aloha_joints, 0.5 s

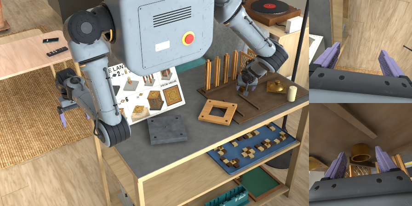R joints -35 33 17 77 -13 -18 55, 244 -639 855, 47 -32 -82, 58 82 1, 70. L joints -27 -2 6 127 4 -100 -10, 275 280 1009, 0 0 -100, 0 100 0, 94. Torso joints 661. Base. Camera -991 533 1966, 72 -36 -59, -48 -87 -5
[-0.464, -0.037, 0.100, 2.209, 0.066, -1.744, -0.171, 1.00, -0.614, 0.573, 0.304, 1.338, -0.220, -0.315, 0.955, 0.75, 0.661, 0.000, 0.000, 0.000]

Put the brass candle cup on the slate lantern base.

[-0.464, -0.038, 0.100, 2.206, 0.066, -1.741, -0.171, 1.00, -0.550, 0.564, 0.356, 1.327, -0.349, -0.471, 1.132, 0.75, 0.662, 0.000, 0.000, 0.000]
